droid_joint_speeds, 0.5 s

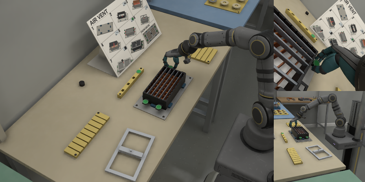R joints 43 21 23 103 20 23 -40, 538 -146 908, 4 0 -100, 100 0 4, 21, tips 13 21 105, 20 54 106, 6 55 106. Torso joints 474. Base. Camera 75 924 1922, 36 -60 -71, -86 -50 -2

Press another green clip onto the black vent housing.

[0.00, 0.00, 0.00, 0.00, 0.00, 0.00, 0.00, 0.65, 0.000, -0.007, 0.000, 0.000, 0.012, 0.000, 0.000, 0.010, 0.000, 0.000, 0.000, 0.000, 0.000]
